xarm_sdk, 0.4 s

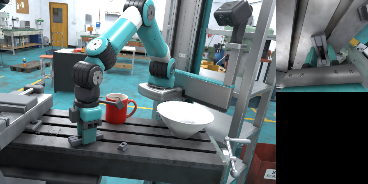R 728 57 1086, 0 0 -100, 13 99 0, 32. Camera 1008 551 1417, -66 -68 -31, -74 67 9
arm.set_servo_cartesian([727.5, 57.0, 1085.8, -179.9, 0.0, 172.3])
arm.set_gripper_position(286)

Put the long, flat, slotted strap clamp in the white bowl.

arm.set_servo_cartesian([712.1, 63.9, 1129.4, -179.9, -0.1, 172.3])
arm.set_gripper_position(2)
